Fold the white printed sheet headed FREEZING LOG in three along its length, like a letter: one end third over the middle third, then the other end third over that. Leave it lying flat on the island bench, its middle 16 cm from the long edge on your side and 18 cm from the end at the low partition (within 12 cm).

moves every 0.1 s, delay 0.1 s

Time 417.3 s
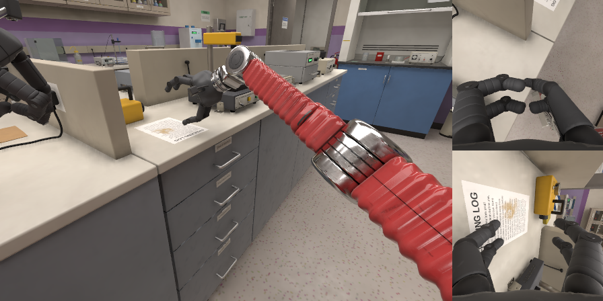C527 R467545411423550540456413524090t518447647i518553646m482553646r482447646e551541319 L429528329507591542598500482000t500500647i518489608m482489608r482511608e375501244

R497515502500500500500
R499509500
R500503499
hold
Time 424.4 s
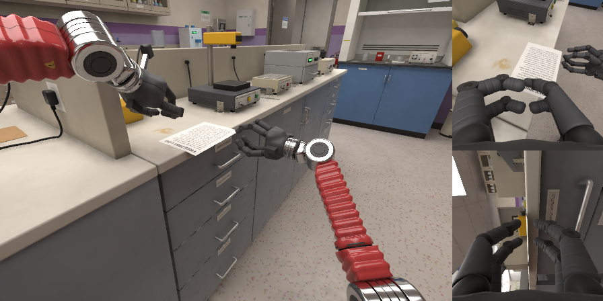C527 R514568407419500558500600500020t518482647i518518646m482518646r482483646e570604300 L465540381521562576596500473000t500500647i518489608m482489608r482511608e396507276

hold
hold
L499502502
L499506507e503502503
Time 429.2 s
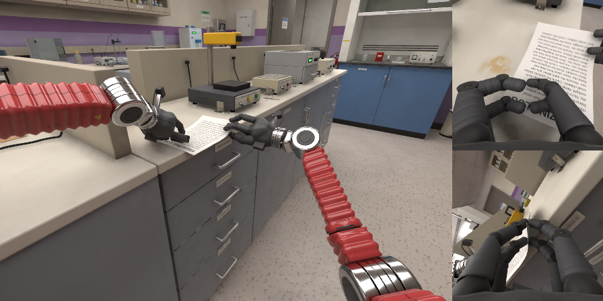C527 R505561411417500556534580549000t519495648i518509648m482508648r482493648e568597305 L463564399521561577596500474001t500506646i518489608m482489608r482511608e403522287

R495490493529500480500r500521489 Lt498507502
R495492492528500480500i500479490
R496492492529500480500
R495493491529499480500 Lt498506502
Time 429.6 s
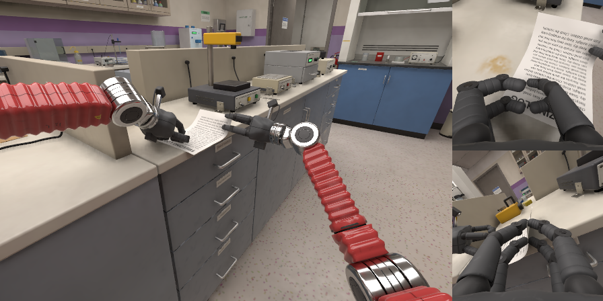C527 R503557408418500557552540576000t518495648i518508647m482508648r482494648e571597306 L463564399521561577596500474001t500506646i518489608m482489608r482511608e403522287

R494495491528499481500
R494496491529499480500
R495498492528497480500
R495499492528495479500
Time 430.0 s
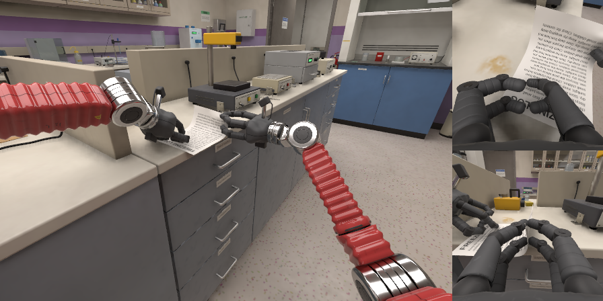C527 R500555404417500556555488582000t518495648i518508647m482508648r482494648e574597305 L463564399521561577596500474001t500506646i518489608m482489608r482511608e403522287

R495500493527493478500
R495501493525492476500 Lt499506502
R495501493525491474500
R496502493524492474500
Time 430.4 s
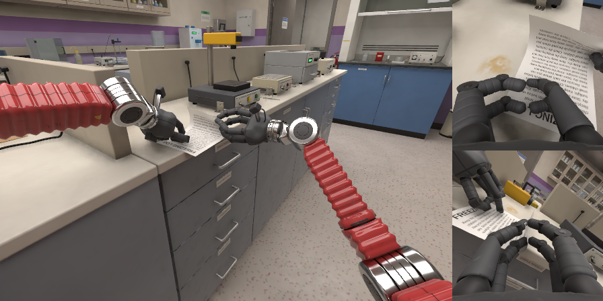C527 R498556401413507549535440572000t518495649i518508647m482508648r482494648e577593307 L463564398521561577596500474000t501505646i518489608m482489608r482511608e403522287

R495503493524494473500
R495505493524495474500
R495505493523497475500
R495505493521498479500
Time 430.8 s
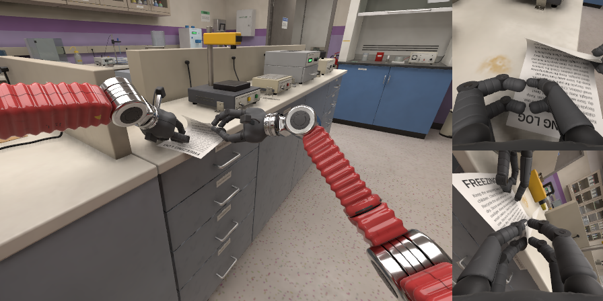C527 R496558398415524546500411545000t518495649i518508647m482508648r482494648e581587310 L463564398521561576596500474001t501506646i518489608m482489608r482511608e403522287

R495504492518499484500 Lt498506502
R495503492512500490500 L501502500
R497502494507500495500 L501500500
R498500497503500498500i500481491 L501496499e501495498
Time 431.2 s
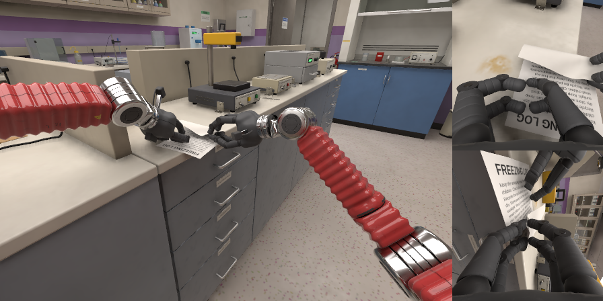C527 R494561395421531553476405520000t518494649i518507647m482508648r482494648e584586309 L463564398521561576596500474001t501505646i518489608m482489608r482511608e403522287

R499499498 L501489498
L501480497502500500500t499504502
L499473495505500499500t500496501
L499468494509500497500t500493500
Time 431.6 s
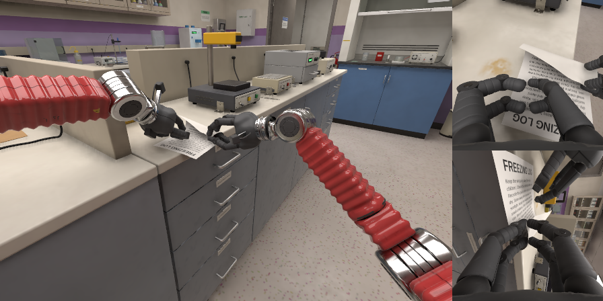C527 R493561394422531554474405518000t518494649i518506646m482508648r482494648e584586309 L464560398521561577596500473003t500508647i518489608m482489608r482511608e403519286

L500464495513500496500
L501467496513500496500
L501475497511501497500t501498500
L500486498506500498500
